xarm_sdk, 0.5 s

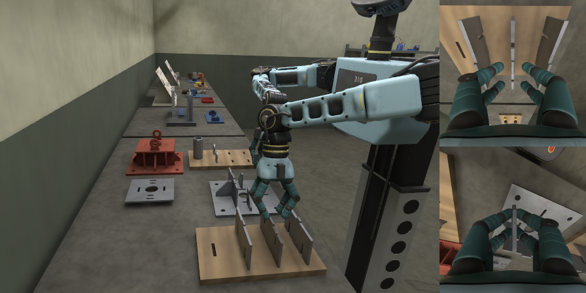R 368 -87 94, 17 4 -99, -37 93 -2, 0, tips 19 -5 131, 19 10 131, -19 8 131, -19 -7 130. L 438 266 121, 1 20 -98, -100 1 -1, 28, tips 19 22 131, 19 -22 131, -19 -22 131, -19 22 131. Base. Camera 659 820 498, -14 -93 -35, -99 14 3
right.set_servo_cartesian([367.9, -86.7, 94.2, -178.8, 9.8, -157.8])
right.set_gripper_position(0)
right.move_thumb(18.8, -5.3, 130.7)
right.move_index(18.6, 10.2, 131.0)
right.move_middle(-18.6, 8.5, 131.0)
right.move_ring(-18.6, -7.1, 130.5)
left.set_servo_cartesian([437.5, 265.6, 120.9, -179.7, 11.8, -90.5])
left.set_gripper_position(211)
left.move_thumb(18.6, 22.0, 130.8)
left.move_index(18.6, -21.9, 131.4)
left.move_middle(-18.6, -21.7, 131.2)
left.move_ring(-18.6, 22.1, 131.0)
base.move(0.0, 0.0, 0.0)

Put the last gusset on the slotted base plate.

right.set_servo_cartesian([369.4, 3.1, 48.1, -179.8, 12.5, -180.4])
right.set_gripper_position(3)
right.move_thumb(18.8, 16.7, 117.7)
right.move_index(18.6, -23.0, 108.5)
right.move_middle(-18.6, -23.5, 108.8)
right.move_ring(-18.6, 23.9, 108.8)
left.set_servo_cartesian([437.2, 266.5, 120.7, -179.7, 11.8, -90.5])
left.set_gripper_position(213)
left.move_index(18.6, -22.5, 131.3)
left.move_middle(-18.6, -22.3, 131.2)
left.move_ring(-18.6, 22.3, 131.0)
base.move(0.1, 0.2, 0.0)
